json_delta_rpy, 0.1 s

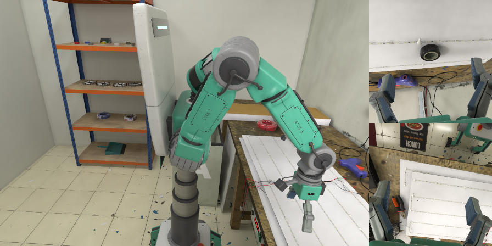R 386 -387 1029, 0 0 -100, 0 100 0, 116. L 705 356 887, 54 18 -82, -30 95 0, 116. Base. Camera 76 -943 1558, -8 91 -40, 99 10 2

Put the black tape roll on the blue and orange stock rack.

{"left": {"position": {"x": 2.2, "y": 0.7, "z": -2.2}}}
